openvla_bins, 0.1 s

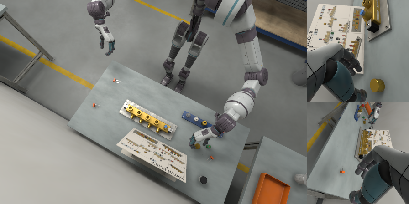R -336 -370 1172, -37 60 71, 72 67 -19, 48, tips 22 24 153, 30 92 155, 6 92 154. L 300 280 1098, 5 73 68, 99 -12 6, 50, tips 22 -23 153, 34 -93 154, 9 -93 155. Camera 1219, 2 -30 -95

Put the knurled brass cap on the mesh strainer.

128 128 128 128 128 128 102 128 128 128 128 128 128 128 128 128 130 131 135 127 128 128 106 128 128 128 128 128 128 128 128 128
